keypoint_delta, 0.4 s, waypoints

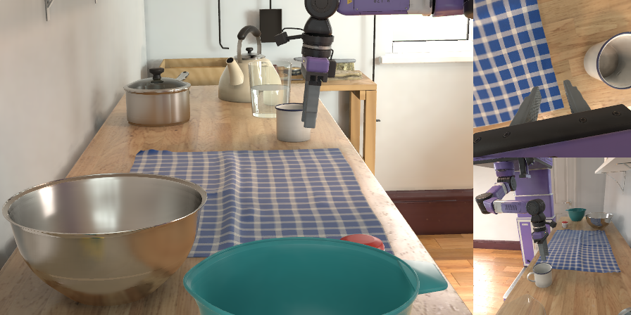R 153 352 1720, -10 99 4, -1 -4 100, 44. Camera 424, 0 25 97, 100 2 0

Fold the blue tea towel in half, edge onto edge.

R528545512525498484524506484
